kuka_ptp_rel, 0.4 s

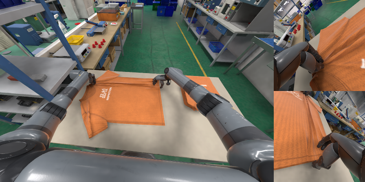R joints 55 27 -52 45 87 -47 -45, 708 -136 17, 1 2 -100, 57 82 3, 51, tips 17 9 123, 26 76 124, 6 77 124, -15 77 121. L joints 33 41 -22 53 49 -43 1, 685 466 18, 1 0 -100, -100 -4 -1, 0, tips 17 -33 124, 24 -49 124, 6 -49 125, -13 -48 121. Torso joints 710. Base. Head 5 52. Camera 122 6 658, 61 5 -79, 9 -100 0

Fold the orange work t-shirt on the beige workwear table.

R: PTP_REL {A1 -0.08, A2 0.13, A3 -0.04, A4 0.30, A5 -0.09, A6 0.03, A7 0.19}
R: GRIP(10.4)
R: SET_thumb({thumb_x 1.5, thumb_y 28.4, thumb_z -5.9})
R: SET_index({index_x -1.4, index_y -15.5, index_z -4.2})
R: SET_middle({middle_x 0.0, middle_y -7.5, middle_z -2.3})
R: SET_ring({ring_x 0.6, ring_y -6.4, ring_z -1.0})
L: PTP_REL {A1 -0.09, A2 0.05, A3 0.03, A4 0.15, A5 -0.02, A6 -0.02, A7 0.05}
